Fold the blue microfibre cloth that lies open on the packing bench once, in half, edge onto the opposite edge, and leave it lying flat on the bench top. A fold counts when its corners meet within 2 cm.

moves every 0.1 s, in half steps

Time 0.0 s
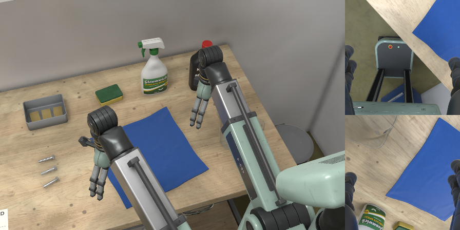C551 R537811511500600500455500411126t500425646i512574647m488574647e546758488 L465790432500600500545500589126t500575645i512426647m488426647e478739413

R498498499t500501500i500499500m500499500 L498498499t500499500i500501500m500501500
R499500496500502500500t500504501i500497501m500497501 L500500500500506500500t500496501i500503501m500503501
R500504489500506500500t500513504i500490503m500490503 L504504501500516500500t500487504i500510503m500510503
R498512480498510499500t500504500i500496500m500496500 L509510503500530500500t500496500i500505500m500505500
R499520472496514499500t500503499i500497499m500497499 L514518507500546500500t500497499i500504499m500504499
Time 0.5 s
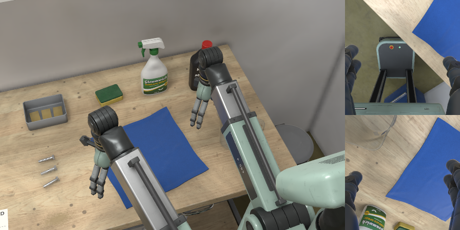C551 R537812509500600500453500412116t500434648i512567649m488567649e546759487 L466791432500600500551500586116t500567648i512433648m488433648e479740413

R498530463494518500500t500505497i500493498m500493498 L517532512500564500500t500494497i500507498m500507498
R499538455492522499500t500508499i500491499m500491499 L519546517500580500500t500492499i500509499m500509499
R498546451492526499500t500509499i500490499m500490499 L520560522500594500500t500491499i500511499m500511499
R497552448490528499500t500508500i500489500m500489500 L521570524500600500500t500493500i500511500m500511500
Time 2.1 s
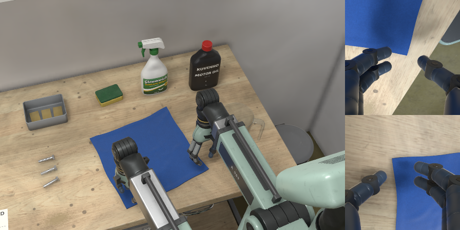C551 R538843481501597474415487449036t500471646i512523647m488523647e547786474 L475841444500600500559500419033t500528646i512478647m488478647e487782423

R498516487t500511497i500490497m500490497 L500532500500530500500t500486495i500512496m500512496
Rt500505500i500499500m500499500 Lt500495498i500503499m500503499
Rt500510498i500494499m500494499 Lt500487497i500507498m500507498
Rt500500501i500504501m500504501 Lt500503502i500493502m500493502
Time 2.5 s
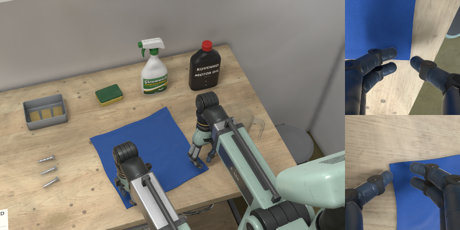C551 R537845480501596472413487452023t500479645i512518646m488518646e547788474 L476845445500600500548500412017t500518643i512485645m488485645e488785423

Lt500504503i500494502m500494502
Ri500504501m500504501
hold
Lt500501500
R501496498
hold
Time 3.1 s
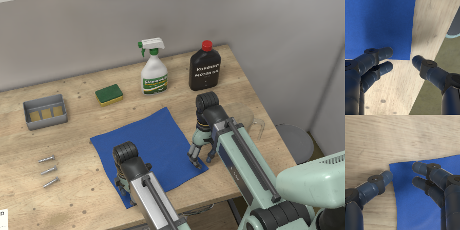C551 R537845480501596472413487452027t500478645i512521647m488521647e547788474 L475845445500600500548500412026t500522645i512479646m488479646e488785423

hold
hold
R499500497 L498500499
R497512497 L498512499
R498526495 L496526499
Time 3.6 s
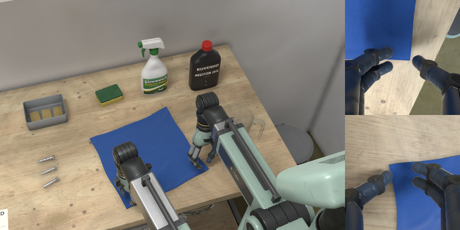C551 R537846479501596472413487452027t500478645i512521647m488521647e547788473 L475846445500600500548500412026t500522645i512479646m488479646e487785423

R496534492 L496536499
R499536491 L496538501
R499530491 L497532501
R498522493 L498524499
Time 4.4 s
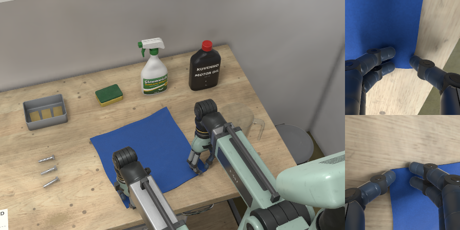C551 R537853478501596472416486448018t500482645i512517646m488517646e547793472 L474853445500600500548500412018t500518645i512483646m488482646e487792423

R491502497501484504500t500517493i500487495m500486495 L495502507t500483493i500514495m500514495
R491502497500480506500t500527486i500479490m500479490 L495502507t500473486i500521491m500522491
R492500497500478506500i500481492m500481492 L495500507t500475486i500520491m500520491
R494498498499474508500t500511495i500490497m500489496 L495498507t500481490i500516493m500516493
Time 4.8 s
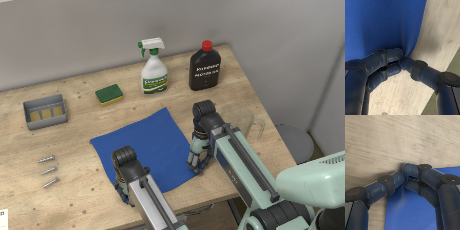C551 R535853477501596472422483440000t500494640i512508643m488509643e546794472 L474853447500600500548500412000t500506640i512492643m488492643e486792425

R494498498500476506500t500505499i500495499m500494499 L494498506m500516493
R494498498500480506500t500504499i500496499m500496499 L494498506
R495498496501486504500t500505499i500495499m500495499 Lt500481489i500516493m500517493
Rm500494498 Li500517492m500518492
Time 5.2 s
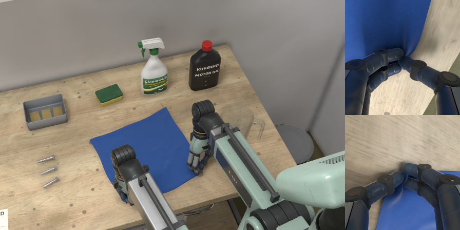C551 R535853477501596472430481432000t500493642i512509644m488509645e545794472 L473853448500600500548500412000t500506641i512493644m488492644e485792426

Rt500506498i500494498 Lt500480488
Rt500507498i500493498m500493498 Li500517492
Rt500507497
Rm500492497 Lm500518491
Rt500508497i500492497 Lt500479487
Rm500492497
hold
Ri500491497m500491497
Rt500510495i500490496m500490496
Rt500513493i500487494m500487494
Rt500516491i500485493m500485493
Rt500519490i500483492m500483492
Rt500521487i500481490m500481490
Rt500524485i500480489m500479489
hold
Ri500480489
R497492503 L497490503
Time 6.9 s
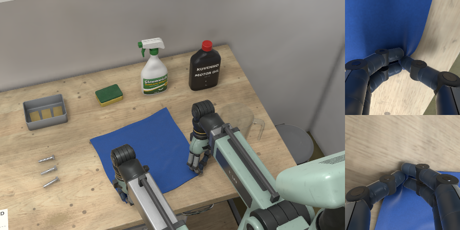C551 R535853477501596472430480431000t500495643i512507645m488508645e545793471 L473853448500600500548500412000t500506642i512493644m488492644e485792426

R493478508504500499500 L494478506
R490460518508500501500 L490462516
R485444524513500500500t500518490i500485493m500484492 L485446524
R481428536517500500500t500512494i500489495m500488495 L481430536
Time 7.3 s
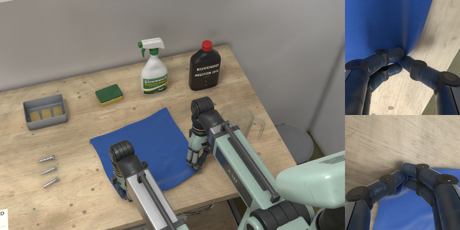C551 R533848479501597475430483430000t500494643i512507645m488508645e544790472 L472849450500600500548500412000t500506642i512493644m488492644e484788428

R476414545522500499500t500508496i500492497m500491497 L476414545
R471404553525500500500t500509496m500491496 L473404552
R467400558527500501500 L469400557
R464402566529500502500t500512494i500489495m500489495 L467402563
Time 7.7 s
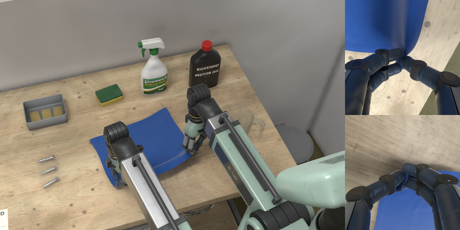C551 R529834487500599488430491429000t500494643i512507646m488508646e541778473 L468835457500600500548500412000t500506642i512493644m488492644e480776436

R462408571532500501500t500515492i500487494m500486494 L463408568504500501500
R459422581529500502500t500518490i500485492m500484492 L461420575513500507500
R454438590521500501500t500520488i500482491m500481491 L456436582525500513500
R449470597513500500500t500518490i500485492m500484492 L454466588534500518500
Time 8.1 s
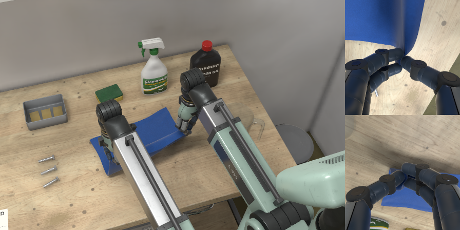C551 R523822500500600503430502428000t500494643i512507646m488508646e535767477 L462822469497600505548505412000t500506642i512493644m488492644e475765444

R448502600t500512494i500489495m500488495 L453498592540500520500i500517491
R451534597t500510495i500491496m500490496 L454532588540500520500
R455558590 L458560583538500520500
R459574579t500514493i500488494m500487494 L461576573534500518500
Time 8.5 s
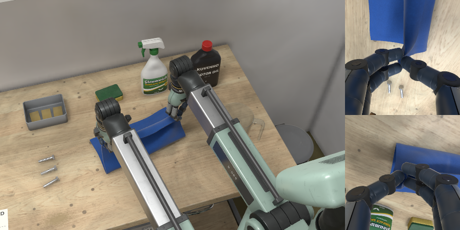C551 R515824516500600505430503428000t500494644i512507646m488508646e527768491 L454824484487596524546528416000t500506641i512493644m488492644e474769447

R464584572t500517491i500486493m500485493 L467586565530500517500
R468586561t500519489i500483492m500482491 L470586555527500514500
R473580554t500522487i500481490m500480490 L475582548525500513500
R477570543t500524484i500479488m500478488 L478572539519500511500
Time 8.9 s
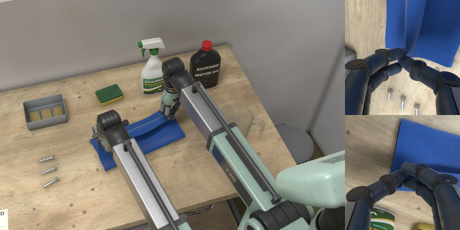C551 R509838526500600505430503428000t500494643i512506646m488508646e522779502 L449837494479590538543544421000t500506641i512493644m488492644e474783449

R481558536t500525484i500479488m500477488 L482562532516500508500
R486546529t500522487i500481490m500480490 L488548523513500507500
R490534522t500516491i500486493m500485493 L490536518511500506500
R493520513t500511495i500491496m500489496 L492524510
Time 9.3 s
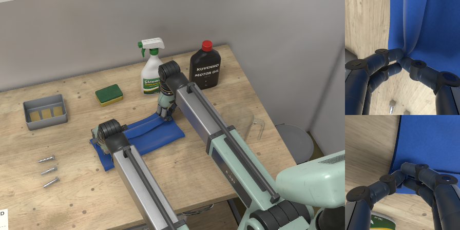C551 R507847532500600505430504428000t500494643i512506646m488507646e519786507 L447846499475586545542551425000t500506641i512493644m488492644e474793449

R496510505t500510495m500490495
Rm500490495
hold
hold
L501498498
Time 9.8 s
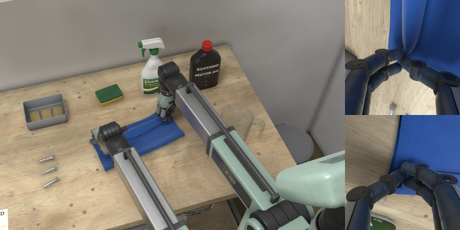C551 R506848533500600505430504428000t500494644i512507646m488508646e519788507 L446848500474585546541553426000t500506641i512493644m488492644e474795449

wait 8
Lm500519491
hold
hold
hold
hold
R500500500t500506497i500494497m500493497 Lt500486492i500512494m500513493
R500504500t500496500i500504499m500502499 Lt500500499i500500499m500501499
R499506502t500488501i500510500m500509500 L498500499t500512503i500490502m500491501
R495506509t500487502i500511501m500510501 L493502508t500514504i500488503m500490502
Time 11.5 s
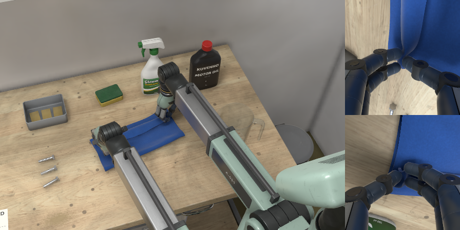C551 R506849533500600505430504428008t500487644i512512645m488512646e519788508 L446848500474585546541553426005t500511643i512489645m488489645e474795449

R489504519t500489502m500509501 L487502519502500501500t500514504i500489502m500489502
R483502530t500496501i500504501m500504501 L483500530508500503500t500506502i500495501m500495501
R479500537m500501500 L481498536514500507500
R478498539 L479498537522500510500t500499500
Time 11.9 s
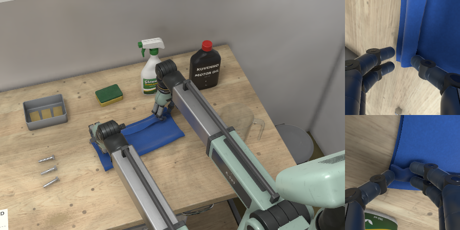C551 R504850538500600505430504428021t500481646i512518647m488518647e517789512 L443848505473582550540557428022t500520646i512481646m488481646e472796452

R478494539t500499500i500501500m500501500 L479496537525500513500t500500499i500499500m500499500
R479486535 L480486533525500513500t500501500
R483476530t500496500i500504500m500504500 L484474528521500512500t500504500i500496500m500496500
R490456518i500504500 L490452516513500507500
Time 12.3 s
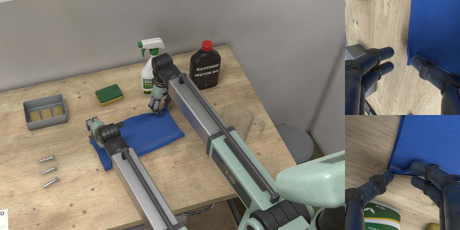C551 R500848543500600505430504428025t500478646i512520647m488520647e513788518 L440846510467574559536568436025t500522645i512479646m488479647e472799452

R497434503t500495500i500505500m500505500 L499430504504500501500t500506500i500494500m500494500
R509412482t500494500i500506500m500506500 L509406482489500494500t500505500i500494500m500494500
R520396462 L519390464479500488500t500505500i500494500m500494500
R529392440t500493500i500507500m500507500 L528386444473500486500t500506500i500494500m500494500
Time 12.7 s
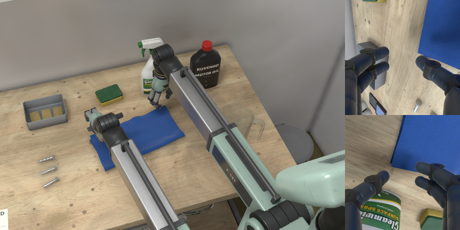C551 R502835541500600505430504428037t500472646i512526647m488526647e514778517 L442832508470578555538563432038t500528645i512473647m488473647e472788452

R536396428 L537390432473500486500t500506500i500495500m500495500
R537410426t500495500i500506500m500506500 L538406429479500488500t500505500i500495500m500495500
R533430435t500497500 L533426435487500493500
R522454455 L522452455
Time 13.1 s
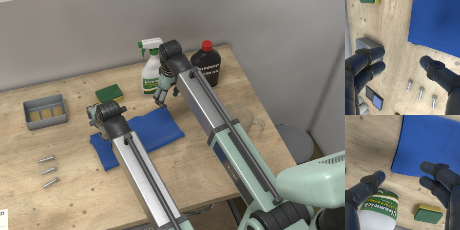C551 R508821530500600506430504428048t500467646i512532647m488532647e519766506 L447818497474584547541554426048t500533645i512468647m488468647e475771448

Lt500501500
hold
hold
L501498498
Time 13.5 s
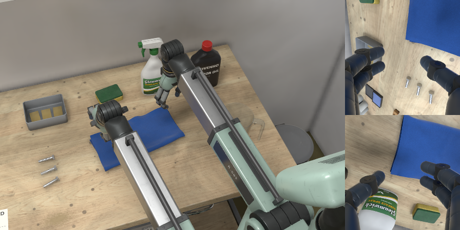C551 R509819528500600505430504428049t500466646i512533647m488533647e521764504 L448816495474585546541553426049t500534645i512467647m488467647e476768445

hold
R501498498
hold
hold
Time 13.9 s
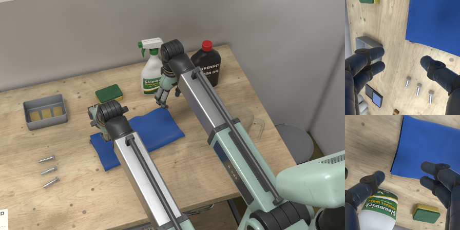C551 R509819528500600505430504428049t500466646i512533647m488533647e521764504 L449816495474585546541553426049t500534645i512467647m488467647e476768445

hold
hold
hold
hold
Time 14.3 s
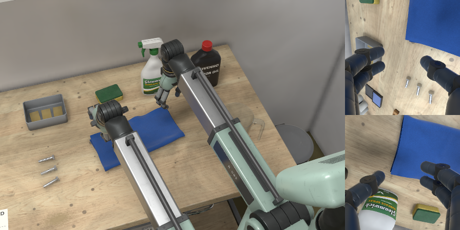C551 R509820528500600505430504428049t500466646i512533647m488533647e521764504 L449816495474585546541553426049t500534645i512467647m488467647e476768445

done
